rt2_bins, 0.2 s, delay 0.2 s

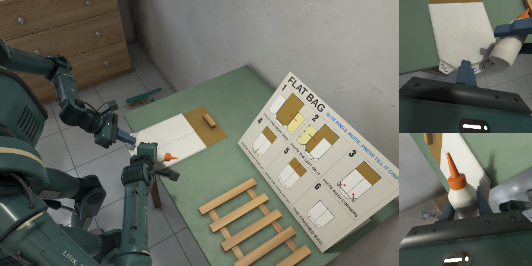R 387 -91 58, 43 63 -64, -36 -53 -77, 45. L 349 3 44, 62 -27 -74, -41 -91 -1, 0. Base. Camera 239 -613 837, 32 53 -79, 86 -51 1

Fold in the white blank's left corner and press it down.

0 129 130 123 128 128 128 174 123 144 122 129 130 105 255 128 128 128
